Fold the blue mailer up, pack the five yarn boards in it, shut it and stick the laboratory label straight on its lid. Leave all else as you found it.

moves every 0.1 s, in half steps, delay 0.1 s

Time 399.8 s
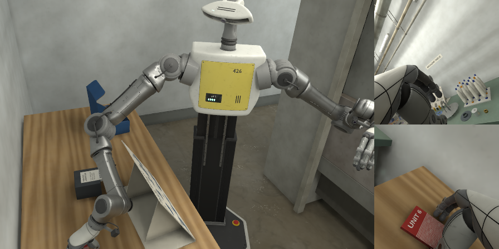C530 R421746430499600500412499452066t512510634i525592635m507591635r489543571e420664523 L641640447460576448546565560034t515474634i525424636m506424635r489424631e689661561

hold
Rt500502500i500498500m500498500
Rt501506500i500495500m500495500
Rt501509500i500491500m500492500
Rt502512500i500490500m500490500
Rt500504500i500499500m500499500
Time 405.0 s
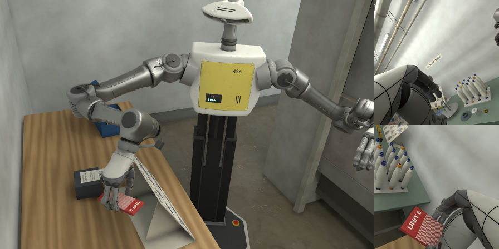C530 R461663422500600499454499411050t513516634i525582636m507583635r489547560e411627511 L641640447460576449546565560034t515474634i525424636m506424635r489424631e689662561

Rt499515498
Rt499515498i500494499 B497498498
Rt499515498 B493494493
Rt499515498 B488490488
Rt499515498 B482486482
Rt499515498 B476482477
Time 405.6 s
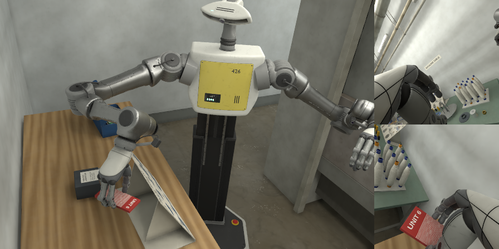C530 R456663426500600499452499412050t513516634i526582635m507583635r489547560e407626516 L637640448459576449547565560034t515474634i525424636m506424635r489424631e687662561

R496498505t499515498 B472478472
Rt499515498 B467475468
Rt498515498 B462472463
Rt498515498 B458469459
Rt498515498 B455466455
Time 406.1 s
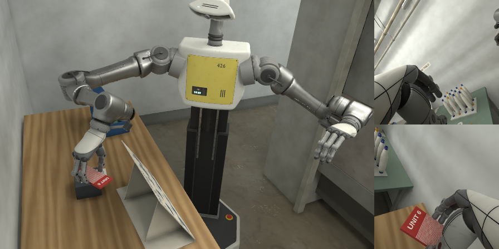C530 R429663453500600499443499418050t513516634i526582635m507583635r489547560e390626547 L611640455454576454553565554034t515474634i525424636m506424635r489424631e672662563

Rt498515498 B451464453
Rt498515498 B447462449
Rt498515498 B445460447
Rt498515498 B442458444
Rt498515498 B441457443
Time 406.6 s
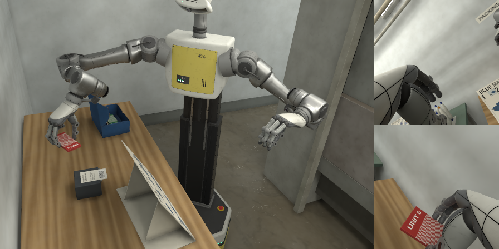C530 R390663504500600499430499429050t513516634i526582635m507583635r489547560e368626604 L570640474446576463562565544034t515474634i525424636m506424635r489424631e649662569

Rt498515498 B439456441
Rt498515498 B439456441
Rt498515498m500494499 B438456441
Rt498515498 B439456441
Rt498515498 B440457442
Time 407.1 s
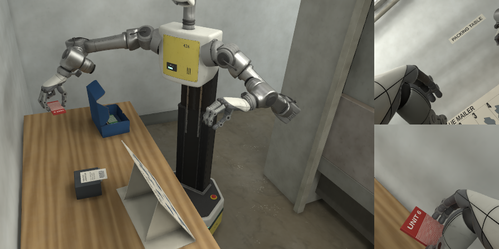C530 R356663573500600499416499446050t513516634i526582635m507583635r489547560e356626675 L525640506440576475570565530034t515474634i525424636m506424635r489424631e623662581

Rt498514498 B441458443
Rt498514498 B443459445
Rt498514498 B445460447
Rt498514498 B448462449
Rt498514498 B451464452
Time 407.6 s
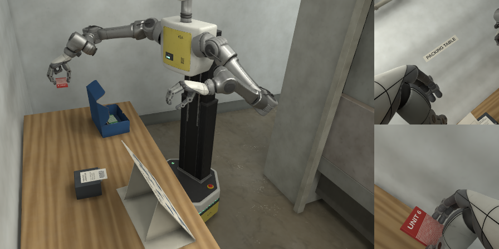C530 R338663645500600499407499464050t513516634i526582635m507583635r489547560e359626744 L490640544436576488574565515034t515474634i525424636m506424635r489424631e602662598

Rt498514498 B455466456
Rt498514498 B459469460
Rt498514498 B463473464
Rt497514498 B468476468
Rt497514498 B473479473
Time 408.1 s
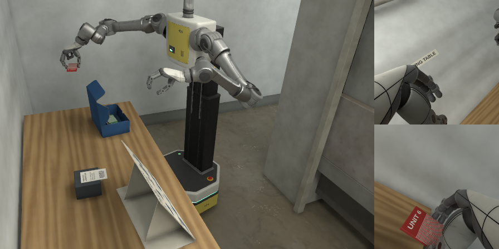C530 R335663702499600499402499479050t513516634i526582635m507583635r489547560e371626796 L469640578435576498576565503034t515474634i525424636m506424635r489424631e587662613

Rt497514498 B478483478
Rt497514498 B483487484
Rt497514498 B488491489
Rt497514498 B494495494
Rt497514498
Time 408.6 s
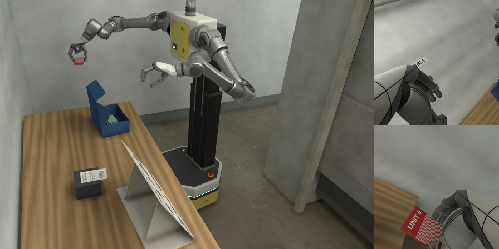C530 R336663727499600499401499486050t513516634i526582635m507583635r489547560e379626820 L461640595435576502576565498034t515474634i525424636m506424635r489424631e581662621

Rt497514498
Rt497514498
Rt497514498
Rt497514498
Rt497514498
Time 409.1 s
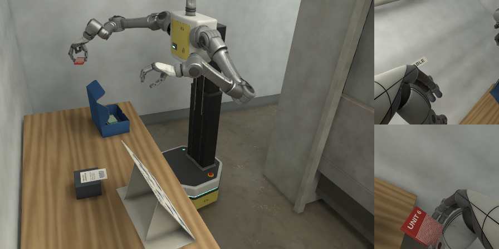C530 R336663729499600500401499487050t513516634i526582635m507583635r489547560e380626821 L461640595435576503576565497034t515474634i525424636m506424635r489424631e581662622

Rt497514498
Rt497514498
Rt497514498
Rt497514498
Rt497514498m500493498 E502500
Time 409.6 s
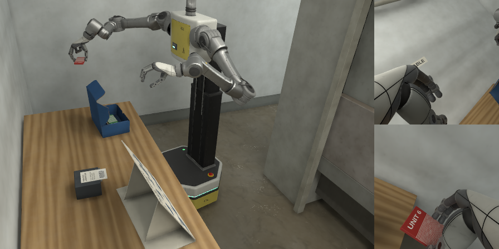C530 R336663729499600500401499487050t513516634i526582635m507583635r489547560e380626821 L461640595435576503576565497034t515474634i525424636m506424635r489424631e581662622

Rt497514498 E519500
Rt497514498 E548500
Rt497514498 E579500
Rt497514498 E597500
Rt497514498 E594500
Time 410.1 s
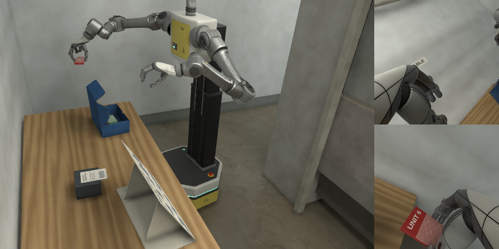C530 R337663729499600500401499487050t513516634i526582635m507582635r489547560e380626821 L461640595435576503576565497034t515474634i525424636m506424635r489424631e581662622

Rt497514498 E568500
Rt497514498
Rt497514497
Rt497514497
Rt497514498
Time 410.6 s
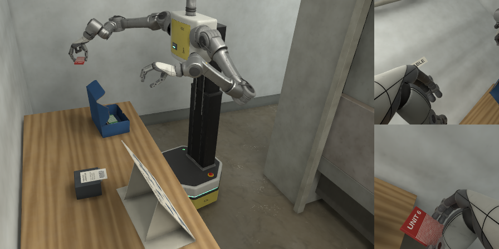C530 R337663729499600500401499487050t513516634i526582635m507582635r489547560e380626821 L461640595435576503576565497034t515474634i525424636m506424635r489424631e581662622

Rt497514498
Rt497514498
Rt497515498
R515500503500498500500t497515498
R534504503500496500500t497515498
R559508501500494500500t497514498
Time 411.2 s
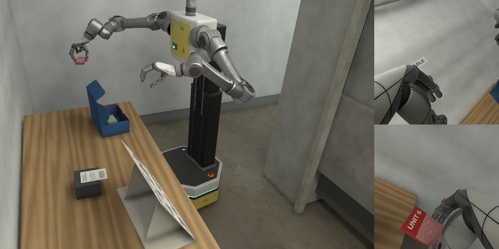C530 R338663729499600500401499486050t513516634i526582635m507582635r489547560e380626821 L461640595435576503576565497034t515474634i525424636m506424635r489424631e581662622

R580512498500492500500t497514498
R589516496500490500500t497514498
R588520494500490500500t497514498
R582524489501490498500t497514498
R577526486501490498500t497514498
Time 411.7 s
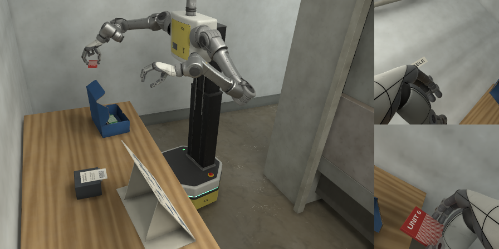C530 R359667727498600499402498478050t513516634i526582635m507582635r489547560e382631823 L461640595435576503576565497034t515474634i525424636m506424635r489424631e581662622

R573528484501488498500t497514498e499524480
R570528482501490498500t497514498e498524477
R563528477499490497500t497514498
R557530475501490498500t497514498
R549532470500490500500t497514498
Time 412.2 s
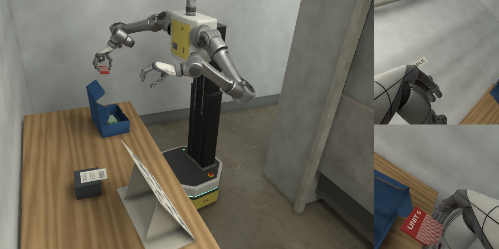C530 R377675722499600500405499469050t513516634i526582635m507582635r489547560e382638818 L461640595435576503576565497034t515474634i525424636m506424635r489424631e581661622

R540532464500490500500t497514498
R532532459499490497500t497514498
R529534457498492499500t497514498
R525538454500492500500t497514498
R527540453500492500500t497514498e504528450
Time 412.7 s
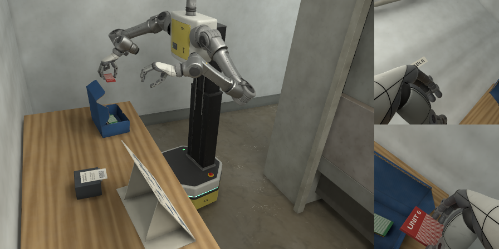C530 R386684711499600500408499461050t513516634i526582635m507582635r489547560e382647807 L461640595435576503576565497034t515474634i525424636m506424635r489424631e581661622

R528544451500494500500t496514498e505528448
R529546449498494499500t496514498
R530546448497492501500t496514498
R528548447497492501500t496514498
R529550449500494500500t496514498
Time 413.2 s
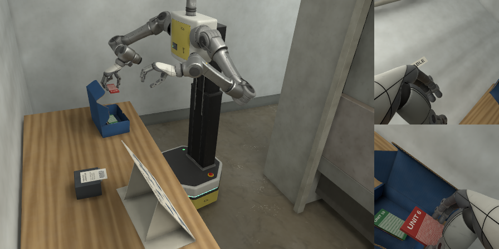C530 R393697697499600500411500455050t513516634i526582635m507582635r489547560e385656794 L461640595435576503576565497034t515474634i525424636m506424635r489424631e581662622

R527552453500494500500t496514498e517526453
R521550454497494501500t496514498e516522458
R514550454t496514498
R505552453t496514498
R497554450t496514498
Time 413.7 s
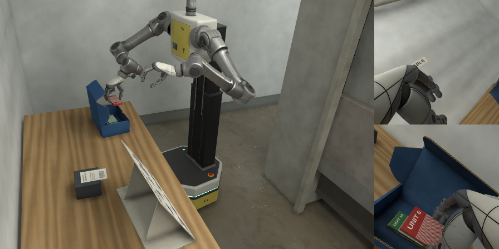C530 R398710683499600500412500452050t513516634i526582635m507582635r489547560e389663781 L461640595435576503576565497034t515474634i525424636m506424635r489424631e581662622

R491556456t496514498
R486560467t496514498e516514472
R486562481t496514498
R488558489t496514498
R491550496t496514498
